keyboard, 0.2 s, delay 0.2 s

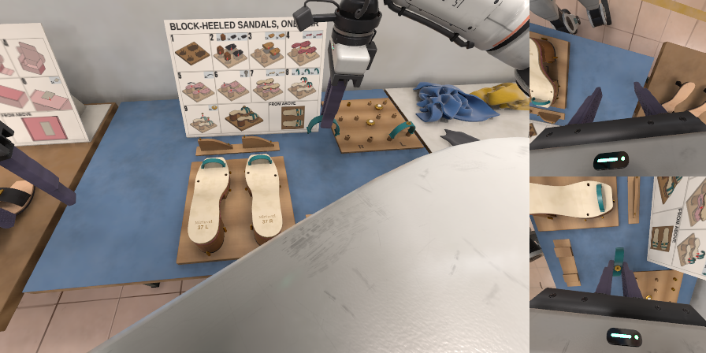R 143 312 384, 1 100 0, 12 0 99, 19. L -374 303 152, 0 100 0, -89 0 -46, 76. Head -31 55. Camera 461, 0 82 58, 100 0 0

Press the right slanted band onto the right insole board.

R> a36 r2 s21 x19
